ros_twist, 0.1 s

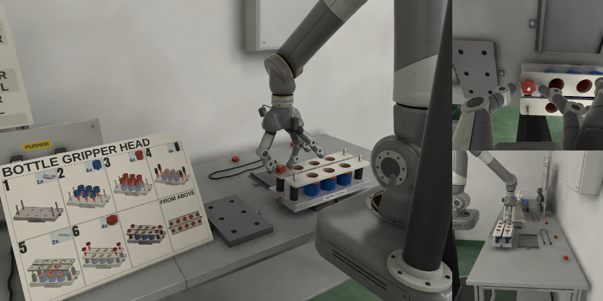R 420 24 134, 0 0 -100, -8 -100 0, 44, tips 0 -35 176, 30 124 157, 0 33 179, -30 125 157. Base. Camera -268 625 524, 80 -48 -36, -53 -85 -4

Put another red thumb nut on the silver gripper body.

twist: {linear: {x: 0.021, y: 0.008, z: 0.053}, angular: {x: 0.00, y: 0.00, z: 0.29}}
gripper: {position: 0.044}
thumb: {thumb_x: 0.000, thumb_y: 0.000, thumb_z: 0.000}
index: {index_x: 0.000, index_y: 0.000, index_z: 0.000}
middle: {middle_x: 0.000, middle_y: 0.000, middle_z: 0.000}
ring: {ring_x: 0.000, ring_y: 0.000, ring_z: 0.000}
cmd_vel: {linear: {x: 0.000, y: 0.000}, angular: {z: 0.00}}
